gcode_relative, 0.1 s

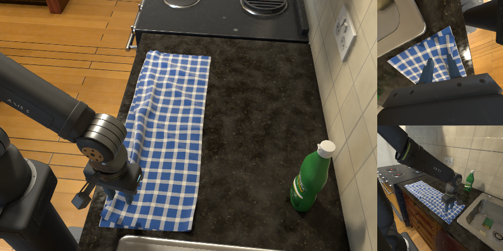R -54 -365 66, 0 0 -100, 16 99 0, 34. Camera -415 -554 790, 63 6 -77, 10 -100 1

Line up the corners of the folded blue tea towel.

G91 G1 X-3.0 Y8.0 Z-1.2 A0.1 B0.0 C0.3 S33.8
